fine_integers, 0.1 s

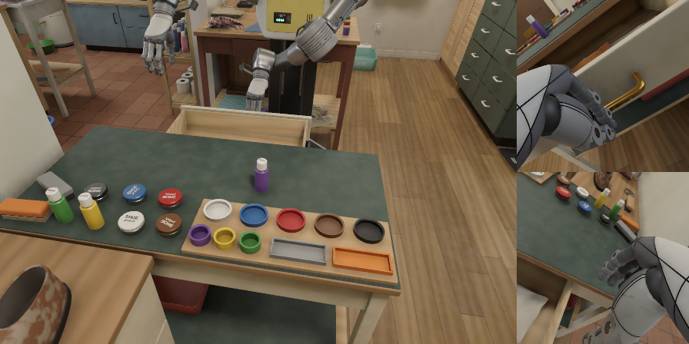R 515 -386 973, 0 0 -100, 98 -18 0, 72, tips 11 7 134, 25 95 136, 7 95 135, -11 96 132. L 346 -138 715, 18 -5 -98, -98 0 -18, 0, tips 18 -46 134, 25 -56 136, 6 -51 134, -11 -55 131. Base. Camera 1506 62 1376, -77 -11 -63, -15 99 0
51496,-38594,97308,24139,20100,7,7167,1144,715,13429,2487,9471,13582,680,9534,13542,-1135,9594,13153,34610,-13789,71471,-21373,21562,-2535,0,1786,-4640,13408,2476,-5613,13561,598,-5070,13379,-1130,-5534,13140,0,0,0

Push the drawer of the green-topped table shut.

51523,-38556,97306,24115,20088,-31,7192,1121,689,13425,2484,9491,13581,675,9501,13544,-1128,9559,13152,37126,-13807,71399,-21304,21498,-2717,0,1894,-5584,13090,2323,-4929,13296,655,-5201,13424,-1131,-5532,13143,6,11,1
